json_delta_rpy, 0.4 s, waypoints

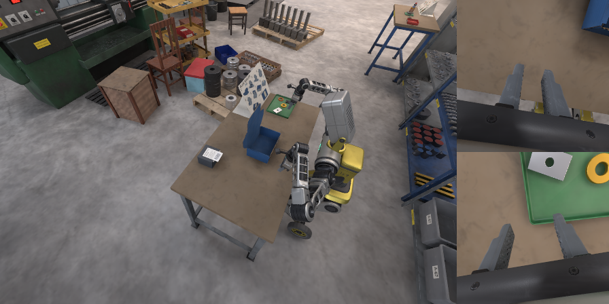R 398 -379 124, 22 2 -97, 7 -100 -1, 52. L 275 244 164, 24 0 -97, 0 -100 0, 24. Base. Camera 279 917 1081, 27 -54 -79, -88 -47 2

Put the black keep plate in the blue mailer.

{"right": {"position": {"x": -0.8, "y": -147.3, "z": -19.3}, "rotation": {"roll": -0.3, "pitch": 0.7, "yaw": 2.2}}, "left": {"position": {"x": 0.0, "y": 0.1, "z": 0.0}, "rotation": {"roll": 0.1, "pitch": 0.0, "yaw": 0.0}}, "base": {"forward": -0.1, "left": 0.0, "turn_left": 0.0}}
